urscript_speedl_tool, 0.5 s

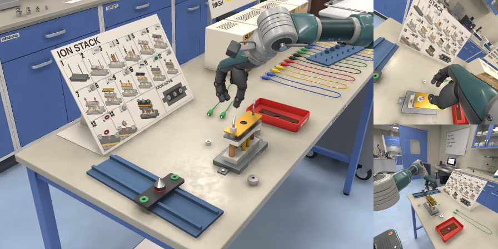R 106 456 912, -1 100 0, -61 -1 80, 26, tips 15 26 124, 24 67 126, 6 67 125, -10 40 66, -22 39 60. Base. Camera 636, 0 50 87, 100 0 0

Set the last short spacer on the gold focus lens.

speedl(in_tool([-0.014, 0.133, 0.060, 0.01, -0.01, 1.85]), a=5)
rq_move(187)
set_thumb([0.000, 0.000, 0.000])
set_index([0.000, 0.000, 0.000])
set_middle([0.000, 0.000, 0.000])
set_ring([0.000, 0.000, 0.000])
set_little([0.000, 0.000, 0.000])
set_base([0.000, 0.000, 0.000])
